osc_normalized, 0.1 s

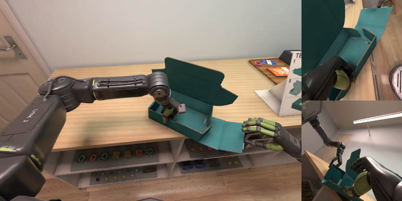R 415 -284 942, 29 82 -49, 17 46 87, 56, tips 15 11 125, 21 81 126, 4 82 125, -13 83 122, -28 85 110. L 454 13 900, -19 18 -96, -71 65 27, 0, tips 15 -39 123, 20 -55 125, 4 -50 124, -12 -46 120, -28 -51 109. Base. Head 12 46. Camera 101 14 1384, 68 14 -72, 20 -98 0

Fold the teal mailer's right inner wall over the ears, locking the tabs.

[-0.004, -0.014, -0.013, 0.019, -0.011, 0.008, -0.18, 0.004, 0.007, 0.006, 0.000, 0.000, 0.000, 0.000, 0.000, 0.000, 0.000, 0.000, 0.000, 0.000, 0.000, 0.000, 0.000, 0.000, 0.000, 0.000, 0.000, 0.000, 1.00, 0.000, 0.000, 0.000, 0.000, 0.000, 0.000, 0.000, 0.000, 0.000, 0.000, 0.000, 0.000, 0.000, 0.000, 0.000, 0.000, 0.000, 0.000, 0.000, 0.000]
